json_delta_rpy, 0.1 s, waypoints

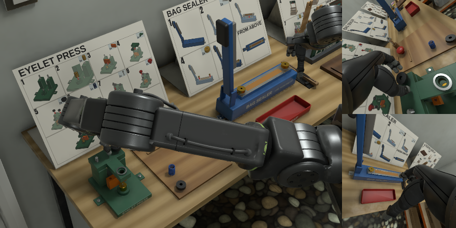R 466 89 279, 0 0 -100, 100 0 0, 81, tips 13 -10 103, 18 89 104, 3 89 105, -11 90 102, -24 88 86. L 343 570 114, 0 0 -100, -76 65 0, 40, tips 13 -13 105, 19 -66 106, 6 -65 106, -8 -34 53, -18 -33 48. Base. Camera -425 475 939, 73 -5 -68, -5 -100 1

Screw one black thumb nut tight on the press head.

{"right": {"position": {"x": -0.7, "y": 0.2, "z": 0.2}, "rotation": {"roll": 0.1, "pitch": -0.1, "yaw": 0.0}}, "left": {"position": {"x": 0.2, "y": 0.1, "z": 0.3}, "rotation": {"roll": 0.0, "pitch": 0.0, "yaw": 1.3}, "grip": 0.51, "thumb": {"thumb_x": 0.2, "thumb_y": 0.8, "thumb_z": 0.0}, "index": {"index_x": -0.2, "index_y": -0.8, "index_z": -0.1}, "middle": {"middle_x": 0.2, "middle_y": 0.6, "middle_z": -0.1}, "ring": {"ring_x": 0.0, "ring_y": 0.2, "ring_z": 1.5}, "little": {"little_x": 1.0, "little_y": 0.5, "little_z": 0.4}}, "base": {"forward": -0.3, "left": 0.9, "turn_left": 0.0}}
